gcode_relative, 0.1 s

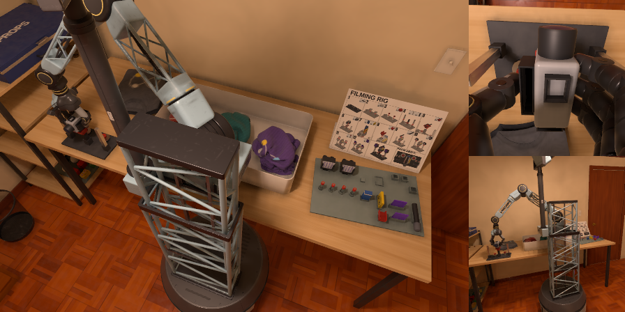R 150 710 170, 1 3 -100, 3 100 3, 52, tips 0 -40 175, 30 36 177, 0 36 178, -30 35 178. Base. Camera -507 -310 1181, 57 22 -79, 36 -93 0

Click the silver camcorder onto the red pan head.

G91 G1 X-0.2 Y0.6 Z-2.6 A0.0 B0.0 C0.0 S37.8
